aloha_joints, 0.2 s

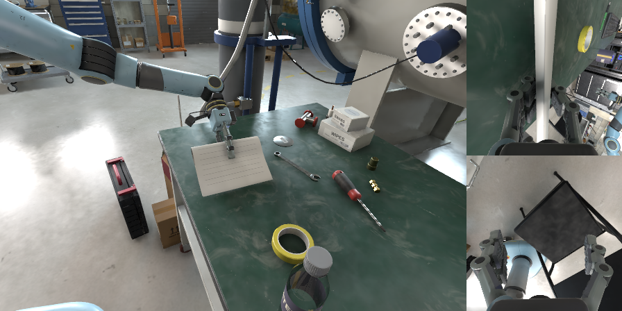R joints 52 0 49 0 -98 0, 628 -241 829, 0 0 -100, 0 -100 0, 104. L joints 14 54 46 108 -76 -8, 454 582 811, 53 -58 -62, 41 -47 78, 2. Torso joints 441. Camera 652 45 1222, -27 77 -58, 94 35 3
[0.249, 0.939, 0.797, 1.888, -1.322, -0.148, 0.02, 0.900, 0.000, 0.855, 0.000, -1.715, 0.000, 1.00, 0.441]

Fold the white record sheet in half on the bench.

[0.347, 0.894, 0.604, 1.830, -1.379, -0.269, 0.04, 0.900, 0.000, 0.854, 0.000, -1.715, 0.000, 1.00, 0.441]
